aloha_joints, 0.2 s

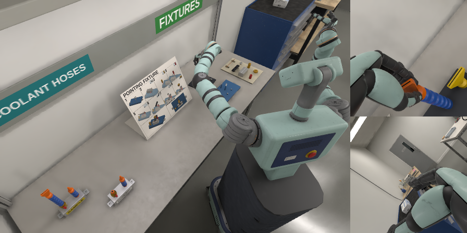R joints 73 37 6 127 114 137 -118, 501 -332 516, 98 8 17, 10 -99 -8, 81, tips 13 -10 103, 18 89 104, 3 90 105. L joints 95 39 -73 55 85 -92 98, 714 199 131, 0 0 -100, -85 -52 0, 9, tips 12 -28 104, 18 -49 105, 4 -51 105. Torso joints 219. Base. Camera -349 591 982, 61 -13 -78, -21 -98 0
[1.657, 0.672, -1.270, 0.954, 1.476, -1.611, 1.713, 0.12, 0.012, -0.028, 0.104, 0.018, -0.049, 0.105, 0.004, -0.051, 0.105, 1.270, 0.649, 0.111, 2.217, 1.989, 2.385, -2.061, 1.00, 0.013, -0.010, 0.103, 0.018, 0.089, 0.104, 0.003, 0.090, 0.105, 0.219, 0.000, 0.000, 0.000]

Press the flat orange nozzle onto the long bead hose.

[1.653, 0.672, -1.272, 0.959, 1.473, -1.608, 1.717, 0.08, 0.011, -0.030, 0.101, 0.017, -0.049, 0.105, 0.006, -0.048, 0.103, 1.272, 0.649, 0.111, 2.216, 1.989, 2.386, -2.062, 1.00, 0.013, -0.010, 0.103, 0.018, 0.089, 0.104, 0.003, 0.090, 0.105, 0.219, 0.000, 0.000, 0.000]
